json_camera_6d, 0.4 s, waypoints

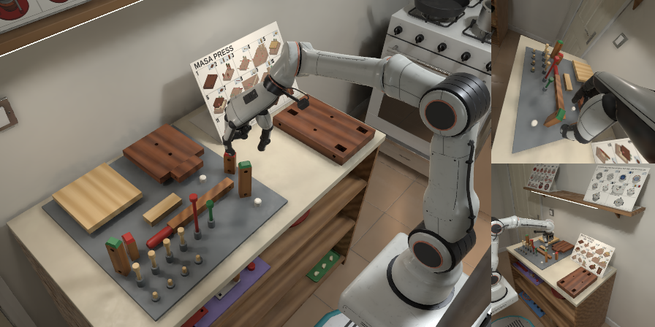R 3 -44 1271, 0 70 71, -97 17 -17, 41, tips 22 23 177, 21 109 178, 9 62 105, -14 57 94, -31 55 85. Base. Camera 1070, 1 -71 -71
{"arm": {"position": [0.003, -0.044, 1.271], "rotation": [0.242, 0.689, -0.683, -0.970, 0.169, -0.173], "gripper": 0.041, "thumb": [0.022, 0.023, 0.177], "index": [0.021, 0.109, 0.178], "middle": [0.009, 0.062, 0.105], "ring": [-0.014, 0.057, 0.094], "little": [-0.031, 0.055, 0.085]}, "base": [0.000, 0.000, 0.000]}

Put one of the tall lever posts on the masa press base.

{"arm": {"position": [-0.003, 0.011, 1.315], "rotation": [0.234, 0.687, -0.688, -0.972, 0.162, -0.169], "gripper": 0.041, "thumb": [0.022, 0.024, 0.177], "index": [0.021, 0.109, 0.178], "middle": [0.009, 0.062, 0.106], "ring": [-0.015, 0.057, 0.094], "little": [-0.030, 0.055, 0.084]}, "base": [0.000, 0.000, 0.000]}
